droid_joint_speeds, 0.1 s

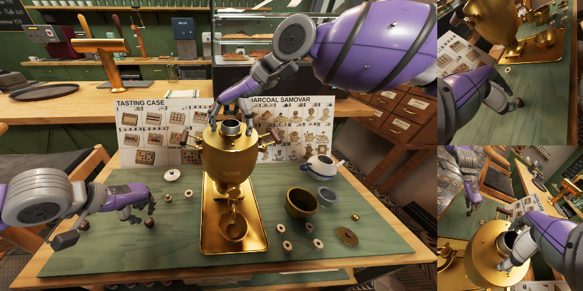R joints 144 47 -98 98 115 -60 -13, 534 -94 275, -1 1 -100, 46 89 0, 82, tips 15 -1 124, 24 94 125, 7 98 125, -10 40 64. L joints 113 72 -96 129 71 -44 11, 430 166 75, 0 0 -100, -64 77 0, 8, tips 15 -31 124, 16 -63 126, 7 -44 74, -10 -41 66. Torso joints 346. Base. Head -8 37. Camera 195 -12 479, 79 -11 -60, -14 -99 0

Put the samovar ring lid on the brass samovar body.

[0.09, -0.04, 0.10, -0.08, 0.07, -0.16, 0.02, 0.17, 0.000, 0.000, 0.000, 0.000, 0.000, 0.000, -0.001, -0.012, 0.001, 0.000, 0.000, 0.000, 0.00, 0.00, 0.00, 0.01, -0.01, 0.00, 0.01, 0.92, 0.000, 0.000, 0.000, 0.000, 0.000, 0.000, 0.000, 0.000, 0.000, 0.000, 0.000, 0.000, 0.000, 0.000, 0.000, 0.00, 0.00, 0.00]
